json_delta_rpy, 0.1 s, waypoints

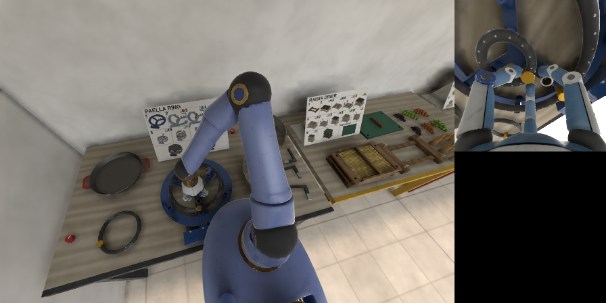R 337 198 71, 7 0 -100, -100 -2 -7, 31, tips 0 -25 146, 20 12 146, -20 12 146. Base. Camera 11 133 808, 57 -15 -81, -25 -97 0

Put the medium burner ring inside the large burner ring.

{"arm": {"position": {"x": -1.3, "y": 3.0, "z": 7.4}, "grip": 0.23, "thumb": {"thumb_x": 0.0, "thumb_y": 0.4, "thumb_z": 0.0}, "index": {"index_x": 0.4, "index_y": 0.7, "index_z": 0.5}, "middle": {"middle_x": 0.1, "middle_y": -0.2, "middle_z": 0.0}}, "base": {"forward": 0.1, "left": -0.2, "turn_left": 0.0}}
